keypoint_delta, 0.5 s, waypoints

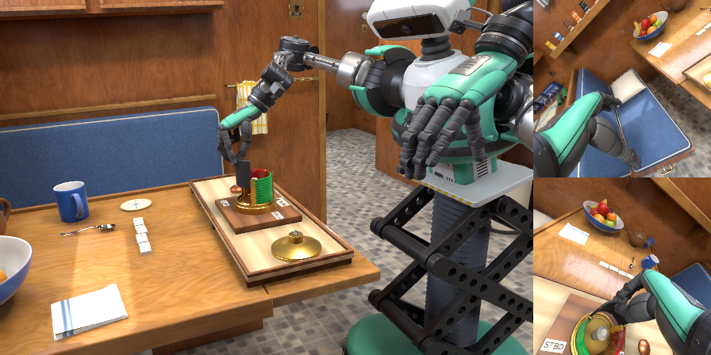R -90 292 1018, -6 99 -10, -98 -7 -16, 0, tips 15 39 124, 24 51 126, 6 54 125, -10 43 56, -22 42 51. L 222 170 543, 0 100 0, 94 0 35, 96, tips 15 12 123, 21 -106 124, 4 -106 125, -13 -107 122, -28 -104 102. Base. Camera 471, -2 32 95, 100 5 0

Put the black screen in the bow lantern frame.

R501543500t503517494i497491497m499493497r500500500l500500500
